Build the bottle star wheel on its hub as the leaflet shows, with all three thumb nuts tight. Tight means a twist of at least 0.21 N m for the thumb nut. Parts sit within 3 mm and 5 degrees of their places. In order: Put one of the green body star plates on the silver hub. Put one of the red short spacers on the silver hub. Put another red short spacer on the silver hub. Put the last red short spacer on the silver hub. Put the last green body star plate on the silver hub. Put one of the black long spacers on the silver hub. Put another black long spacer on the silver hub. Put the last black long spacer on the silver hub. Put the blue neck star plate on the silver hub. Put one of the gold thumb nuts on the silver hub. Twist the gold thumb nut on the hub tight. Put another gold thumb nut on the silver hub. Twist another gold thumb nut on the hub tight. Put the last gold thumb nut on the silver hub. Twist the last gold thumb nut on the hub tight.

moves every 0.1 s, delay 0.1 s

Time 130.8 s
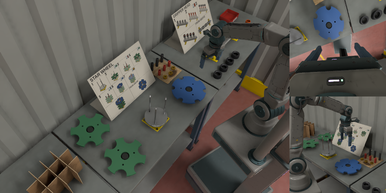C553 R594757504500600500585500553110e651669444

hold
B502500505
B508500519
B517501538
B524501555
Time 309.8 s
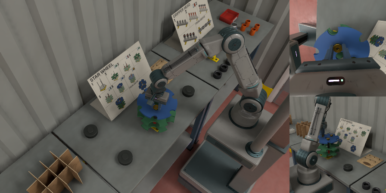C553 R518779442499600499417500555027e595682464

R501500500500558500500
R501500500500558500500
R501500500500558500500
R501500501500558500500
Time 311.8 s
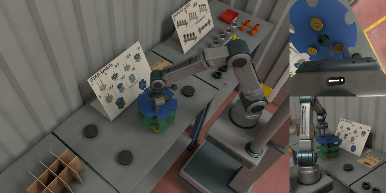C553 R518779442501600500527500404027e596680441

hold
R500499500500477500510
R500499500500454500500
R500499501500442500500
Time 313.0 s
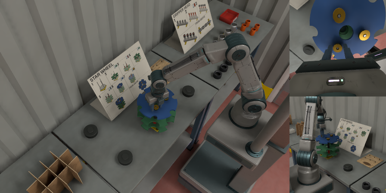C553 R518779442499600501577500563037e596680451

R501500500500442500500
R500500500500442500500
R500500500500442499500
R500500500500442499500
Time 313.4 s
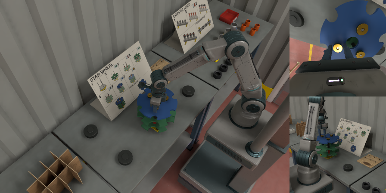C553 R518779442499600500505500600037e596681456

R500500500500442500500
R500500501500442500500
R501500500500442500500
R500500500500442500500e498506519
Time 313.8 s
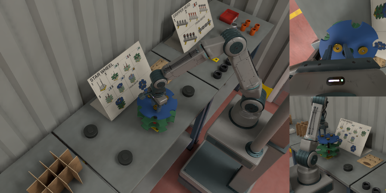C553 R518779442500600499429500571037e595682462

R500500500500442500500
R500500501500442500500
R500500500500441500500
R500500500500441500500
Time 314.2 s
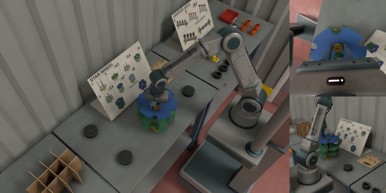C553 R518779442500600499400500495037e594685470

R500500500500442500500
R500500500500442500500
R500500500500446500500
R500500500500465500500
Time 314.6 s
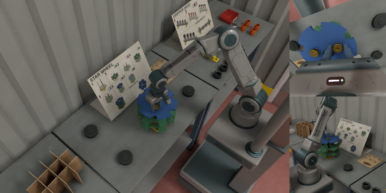C553 R518779443500600500436500423037e593689477

hold
R501500500
hold
R500500501500504500463
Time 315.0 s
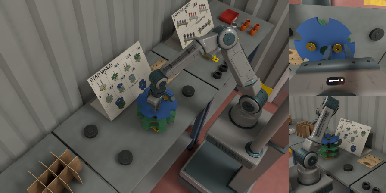C553 R518779443500600500445500416037e592689478

R500500500500523500500
R501500500500544500500
R501500500500556500500
R501500500500559500500
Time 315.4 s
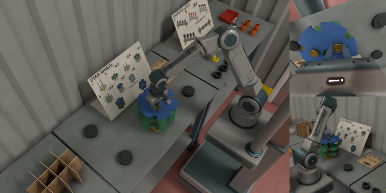C553 R518779443500600499411500455027e594686473

R501500500500559500500
R500500500500558500500
R500500500500558500500
R500500500500558500500
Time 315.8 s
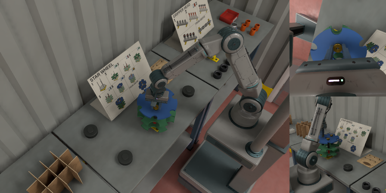C553 R518779442500600499407500536027e595683465

R500500500500558500500
R500500500500558500500
R500499500500558500500
R500499500500559500500
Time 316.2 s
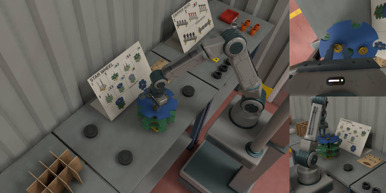C553 R518779442500600500464500593027e596681458

R500499500500559500500
R500499500500558500500
R500499500500558500500
R500499501500558500500
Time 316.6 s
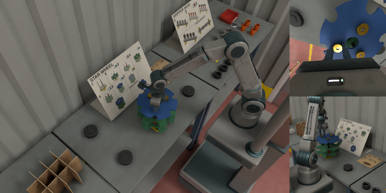C553 R518779442500600500545500589027e596681453

R500499501500558500500e501499492
R500499501500558500500
R500499501500559500500
R500499501500558500500
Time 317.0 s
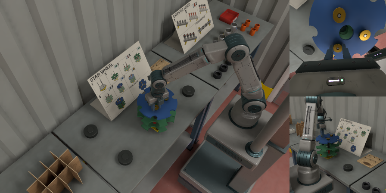C553 R518779442500600500597500526027e596680449

R500499501500558500500
R500499501500558500500
R500499501500559500500
R500499501500559500500
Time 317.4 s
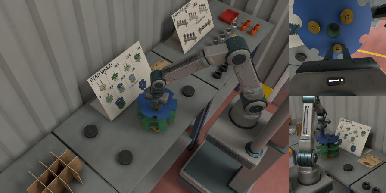C553 R518779442500600500584499446027e596680444

R500499501500558500500
R500499501500554500500
R500499501500535500500
R500499501500514500500
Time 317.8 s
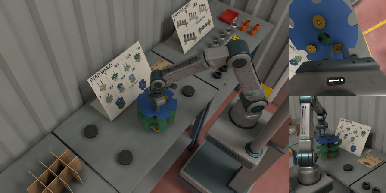C553 R518779442500600499531499405027e596680441

hold
hold
R500499501500476500510
R500499501500453500500
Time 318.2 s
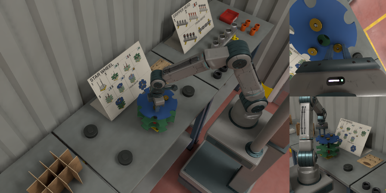C553 R518779442500600500536499407036e596680441

R501500500500442500500
R501500499500441500500
R501500499500441500500
R500500500500442500500
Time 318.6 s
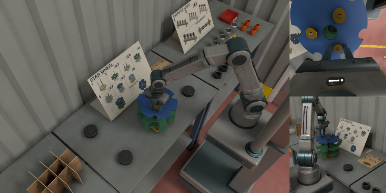C553 R518779442500600500594500465037e596680445

R500500500500442500500
R500500500500442500500
R500500500500442500500
R500500500500442500500
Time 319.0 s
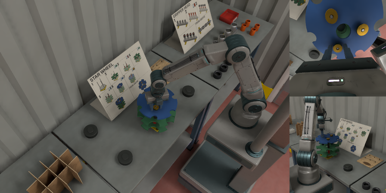C553 R518779442500600500589500546037e596680449

R500500500500442500500
R501500500500441500500e499501516
R501500500500441500500
R500500501500442500500
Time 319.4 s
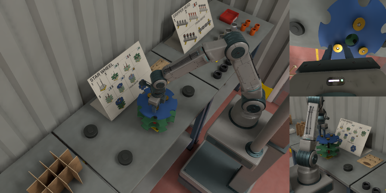C553 R518779442499600500525500597037e596681455

R500500500500442500500
R500500500500442500500
R500500500500442500500
R500500500500442500500
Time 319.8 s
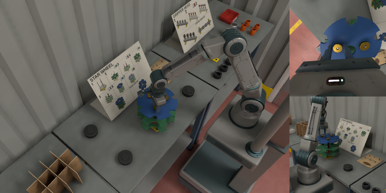C553 R518779442499600499445500584037e596682461

R500500500500442500500
R501500500500442500500
R500500500500442500500
R500500500500442500500
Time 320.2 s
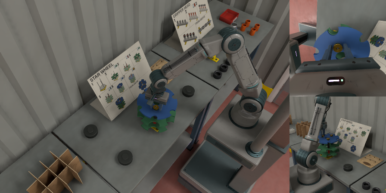C553 R518779442500600499401500516037e595684467

R500500500500442500500
R500500500500442500500e496510521
R500500501500442500500
R500500501500446500500
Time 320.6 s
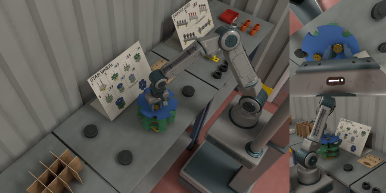C553 R518779443500600499422500437037e593688475

R500500500500465500500
R500500499500486500500
hold
hold
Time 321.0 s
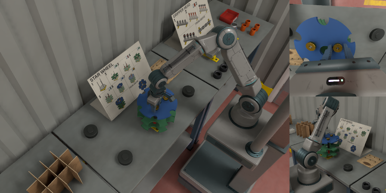C553 R518779443501600500446500416037e592689478

R501500500500524500463
R501500500500547500500
R501500500500558500500
R501500500500558500500
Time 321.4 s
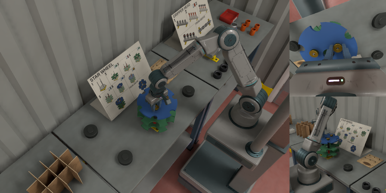C553 R518779443500600499411500455028e593686473

R500500500500558500500
R500500500500558500500
R500500500500559500500
R500500500500559500500
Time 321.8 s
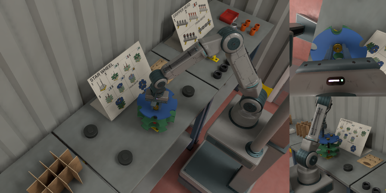C553 R518779442500600499407500536028e595683465

R500500500500558500500
R500500500500558500500
R500500500500558499500
R500499500500558499500
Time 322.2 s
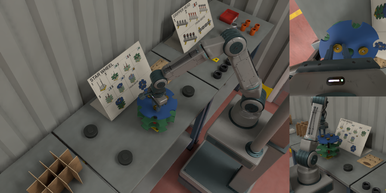C553 R518779442499600499464501593027e596681459

R500499500500558500500
R500499500500558500500
R500499500500558500500
R500499500500558500500
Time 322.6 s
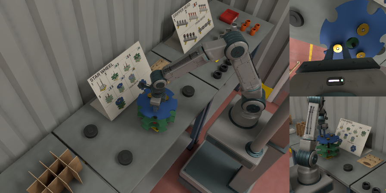C553 R518779442499600500545501589027e596680453

R500499501500559500500
R500499501500559500500
R500499501500558500500
R500499500500558500500e500500493
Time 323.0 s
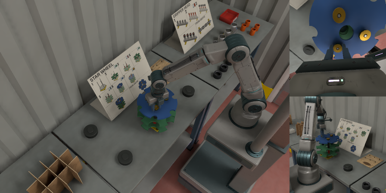C553 R518779442500600500597500526027e596680448

R500499500500558500500
R500499500500558500500
R500499500500558500500
R500499500500559500500
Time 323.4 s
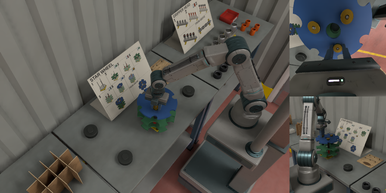C553 R518780442500600500584500446027e596680444

R500499501500559500500
R500499501500554500500
R500499501500535500500
hold
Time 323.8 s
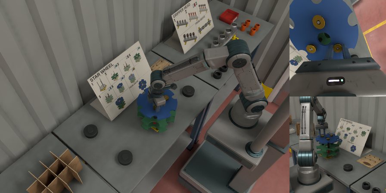C553 R518780442501600500529500404027e596680440

hold
R500499500500500500500
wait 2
R500499500500476500510
R500499501500453500500
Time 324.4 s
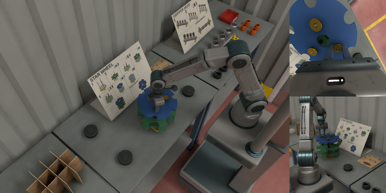C553 R518780442501600500528500404027e596680441

R500499501500442500500
R501500500500442500500
R501500499500442500500
R500500500500442500500
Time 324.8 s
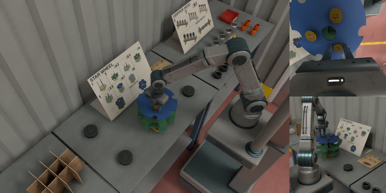C553 R518779442500600500589500455037e597680445

R500500501500442499500
R500500500500442499500
R500500500500442500500
R501500500500441500500
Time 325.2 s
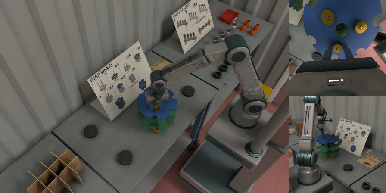C553 R518779442500600500593500536037e596680450

R501500500500441500500
R500500500500442500500
R500500500500442500500
R500500500500442500500
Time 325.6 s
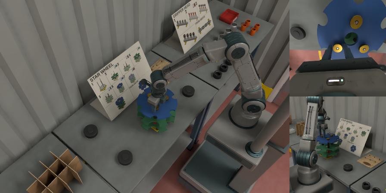C553 R518779442499600500536500593037e596681454

R500500500500442500500
R500500500500442500500
R500500500500442500500e498505518
R500500500500442500500
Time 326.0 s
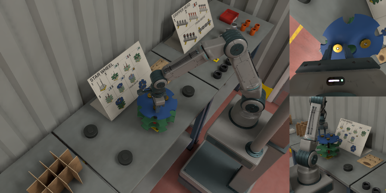C553 R518779442499600499454500589037e596682460

R501500501500442500500
R501500500500442500500
R500500500500442500500
R499500501500442500500
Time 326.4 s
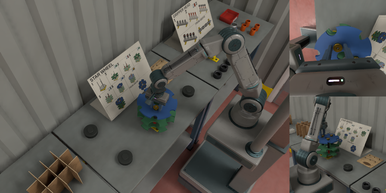C553 R518779442500600499403500526037e595684467

R500500501500442500500
R500500500500442500500
R500500500500442500500
R500500500500445500500
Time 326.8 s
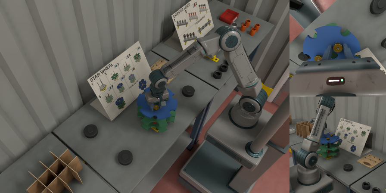C553 R518779443501600499416500446037e593688475

R501500500500465500500
R500500500500486500500
R500500500
hold
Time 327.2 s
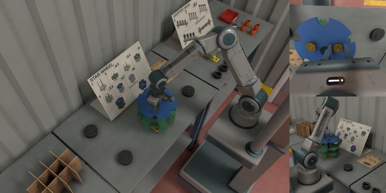C553 R518779443501600499446500416037e592689478

R501500500500505500463
R501500500500524500500
R500500500500545500500
R500500500500556500500
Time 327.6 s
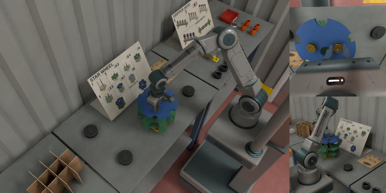C553 R518779443501600499429500430029e593688475

R500500500500558500500
R500500500500558500500
R500500500501558500500
R500500500501558500500e502494485
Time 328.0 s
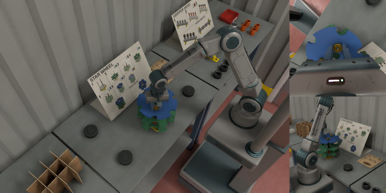C553 R518779442500600499400500505029e594684467

R500500500500558500500
R500500500500559500500
R500500500500559500500
R500500500500558500500
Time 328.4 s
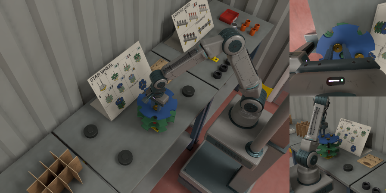C553 R518779442500600499437500578029e595682461

R500500500500558500500
R500500500500558500500
R500500500500558500500
R500500501500558500500
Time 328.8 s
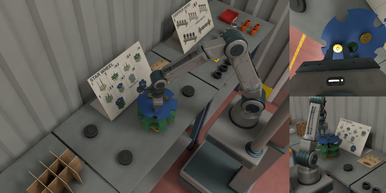C553 R518780442499600500516500599028e596681455

R500500501500558500500
R500500501500558500500
R500500501500559500500
R500500501500559500500
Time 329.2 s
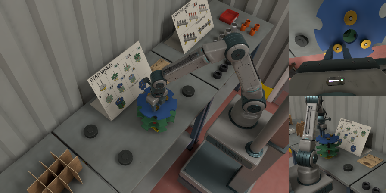C553 R518780442500600500584500555028e596680449

R500500501500558500500
R500500500500558500500
R500500500500558500500
R500500500500558500500
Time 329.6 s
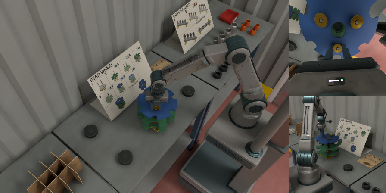C553 R518780442500600500597500474028e596680445

R500500501500558500500
R500500501500558500500
R500500501500555500500
R500500501500535500500
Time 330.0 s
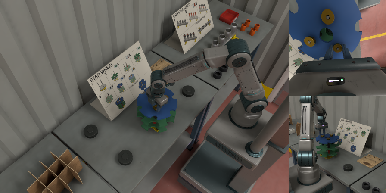C553 R518780442500600500547500412028e596680440

R500499501500514500500
hold
hold
R500500501500477500510
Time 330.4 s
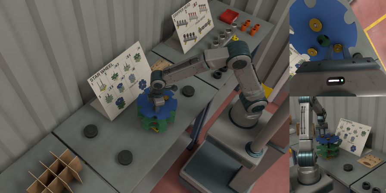C553 R518780442500600500526500403028e596680439

R500500500500455500508
R500500500500444500500
R501499500500444500500
R501499500500444500500
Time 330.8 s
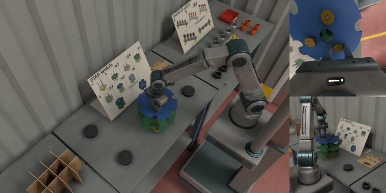C553 R518780442500600500577500436036e596680443

R500500500500444500500e500500514
R500500500500444500500
R500500500500444500500
R500500500500444500500
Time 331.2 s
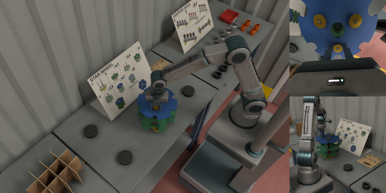C553 R518780442500600500599500510036e596680448

R500500500500444500500
R500500500500444500500
R501500500500444500500
R501500500500444500500
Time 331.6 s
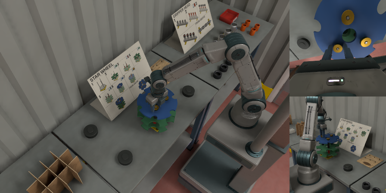C553 R518780442499600500561501579036e596680453

R500500500500444500500
R500500500500444500500
R500500500500444500500
R500500500501444500500
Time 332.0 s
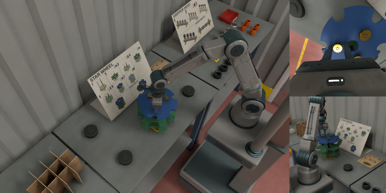C553 R518780442499600499496501600036e596681457

R500500500501444500500
R500500500500444500500
R500500500500444500500e498506519
R501500500500444500500
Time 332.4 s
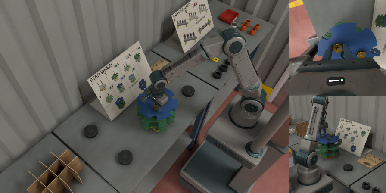C553 R518780442500600499419500558036e595683464

R500500500500444500500
R500500500500444500500
R500500500500448500500
R500500500500467500500
